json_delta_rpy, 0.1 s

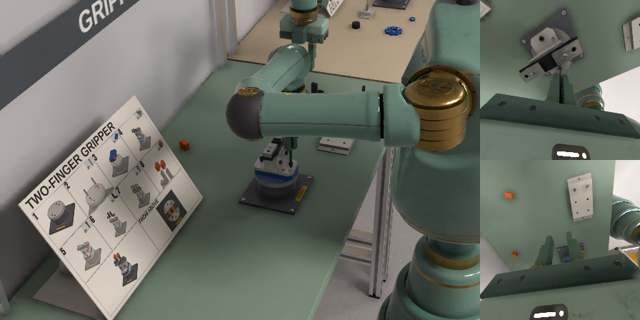R 439 -229 1073, 0 0 -100, -100 0 0, 26. L 390 12 997, 0 0 -100, -67 -74 0, 4. Base. Camera -87 1283 1923, 35 -74 -58, -92 -39 -6

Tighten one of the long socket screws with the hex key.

{"left": {"rotation": {"roll": -0.1, "pitch": 0.1, "yaw": -13.0}, "grip": 0.00}}
